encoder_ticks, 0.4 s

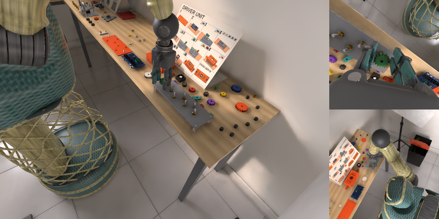R joints 154 -1 -19 139 28 -19 119, 471 -340 107, 0 0 -100, -31 95 0, 43. Torso joints 563. Base. Camera 128 -789 568, 42 50 -75, 81 -58 7
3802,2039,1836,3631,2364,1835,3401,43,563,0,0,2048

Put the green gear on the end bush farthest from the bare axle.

3794,2046,1835,3628,2364,1842,3397,33,563,0,0,2048
